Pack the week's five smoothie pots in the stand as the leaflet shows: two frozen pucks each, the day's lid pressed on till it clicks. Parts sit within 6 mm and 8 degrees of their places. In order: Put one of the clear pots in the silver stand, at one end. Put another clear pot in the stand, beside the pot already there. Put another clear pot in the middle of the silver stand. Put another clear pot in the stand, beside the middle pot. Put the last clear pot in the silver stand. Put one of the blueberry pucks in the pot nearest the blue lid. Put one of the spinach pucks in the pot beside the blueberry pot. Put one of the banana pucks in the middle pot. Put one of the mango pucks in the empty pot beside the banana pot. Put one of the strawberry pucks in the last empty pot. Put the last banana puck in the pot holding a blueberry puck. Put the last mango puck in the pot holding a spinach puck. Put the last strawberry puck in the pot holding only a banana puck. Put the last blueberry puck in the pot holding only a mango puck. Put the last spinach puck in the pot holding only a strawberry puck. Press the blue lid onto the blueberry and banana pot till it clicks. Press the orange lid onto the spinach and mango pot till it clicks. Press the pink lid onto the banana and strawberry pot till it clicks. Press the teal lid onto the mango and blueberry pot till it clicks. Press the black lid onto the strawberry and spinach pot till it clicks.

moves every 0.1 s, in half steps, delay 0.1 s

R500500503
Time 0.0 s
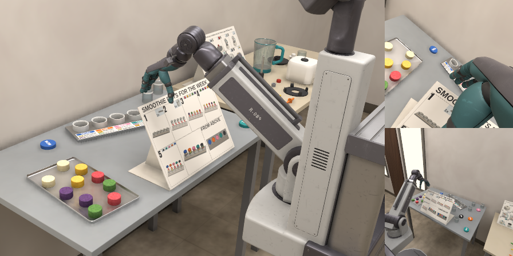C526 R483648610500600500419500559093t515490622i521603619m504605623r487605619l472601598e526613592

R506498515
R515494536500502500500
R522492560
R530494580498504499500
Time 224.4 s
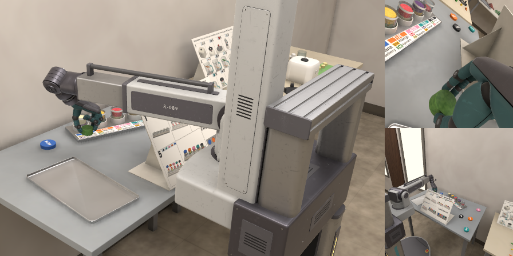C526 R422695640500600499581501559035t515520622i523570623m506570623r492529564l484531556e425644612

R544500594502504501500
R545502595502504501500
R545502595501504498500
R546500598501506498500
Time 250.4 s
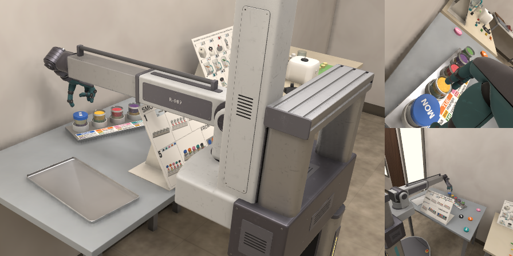C526 R404694696500600500569500573068t515506622i524589623m506589623r491531578l482532570e407644659

R513488497500470500500
R511492499500468500500
R513496497500466500500
R514498496500466500500
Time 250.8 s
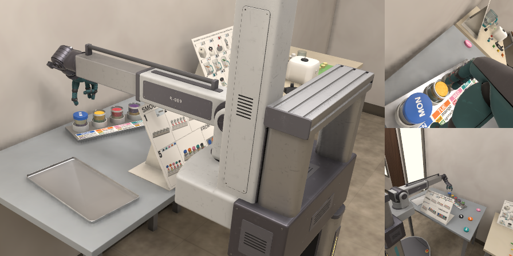C526 R406691694500600500550500587068t515506622i524589623m506589623r491531578l482532570e415641655

R517498496500466500500
R518496494500466500500
R519494495500468500500
R519494495502468501500
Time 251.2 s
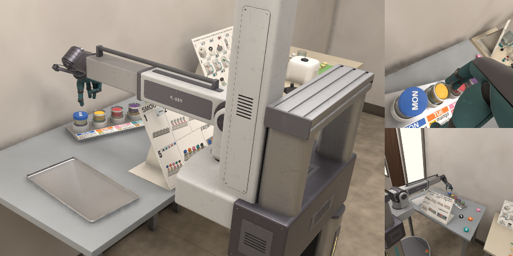C526 R410691693500600500526500596068t515506622i524589623m506589623r491531578l482532570e425641651

R519496493502466501500
R519498493500466500500
R521498494500466500500
R521496494499466502500
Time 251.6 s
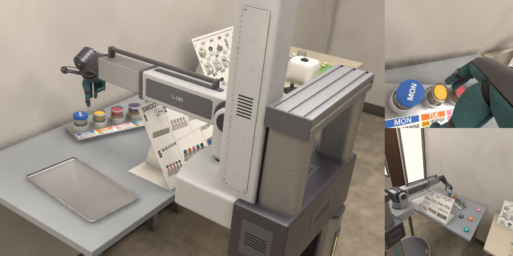C526 R414690692500600500501500600068t515506622i524589623m506589623r491531578l482532570e436640648

R519496495499466502500
R517498496500468500500
R516498493500466500500
R516496493500466500500
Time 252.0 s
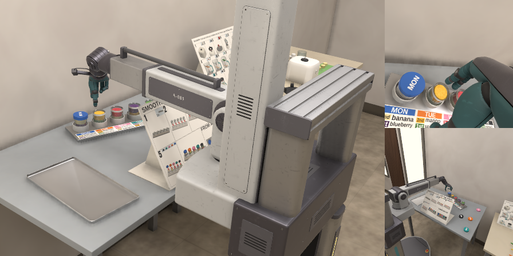C526 R418689690500600500476500597068t515506622i524589623m506589623r491531578l482532570e446639648

R518496494500466500500
R518496494499466502500
R517494496499466502500
R517494496500468500500
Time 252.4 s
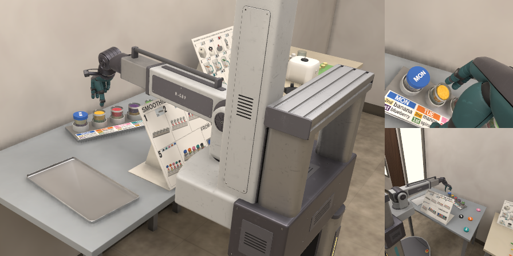C526 R422688688500600500452500587068t515506622i524589623m506589623r491531578l482532570e456639648

R518496494500466500500
R518496494500466500500
R515496494500468500500
R517496496499466502500
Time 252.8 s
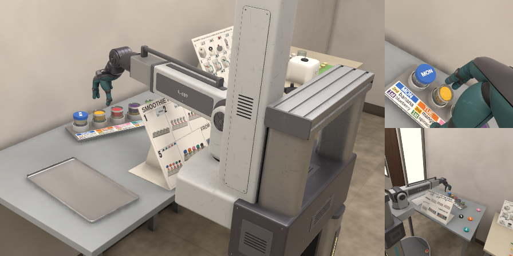C526 R426687687500600501431499572068t515506622i524589623m506589623r491531578l482532570e464638650

R518498494497466500500
R519498495498466499500
R517498496500468500500
R514498496500476500500
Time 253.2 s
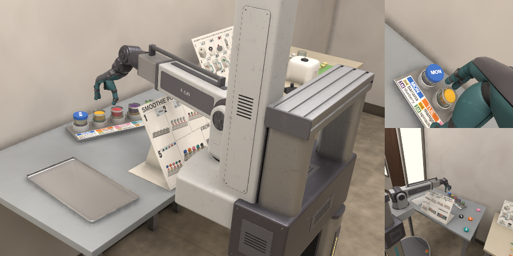C526 R429686685500600501415500553068t515506622i524589623m506589623r491531578l482532570e470637654

R508498496500486500500
R503498500498492499500
hold
hold
